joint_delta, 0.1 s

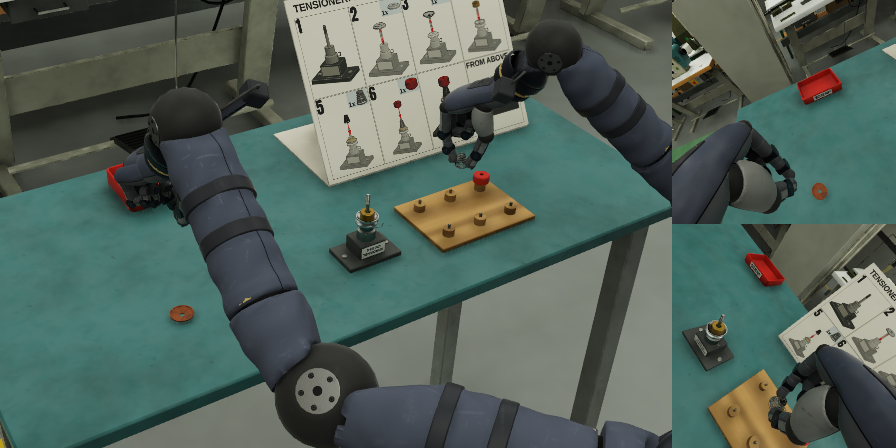R joints 72 21 -36 84 44 -98 21, 655 -143 133, -1 0 -100, 97 25 -1, 5, tips 15 32 124, 16 60 125, 7 44 67, -10 41 60, -22 40 55. L joints 89 31 -49 52 61 -82 16, 736 290 183, 1 -17 -98, -100 0 -1, 0, tips 15 -40 124, 18 -51 126, 7 -44 68, -10 -41 61, -22 -40 55. Torso joints 552. Base. Camera -95 804 852, 60 -56 -58, -67 -74 3

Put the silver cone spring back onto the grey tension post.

R523451480456477510515495t500506498i501494498m500500500r500500500l500500500 L500500500500500500500501t500496499i500504499m500500500r500500501l500500500
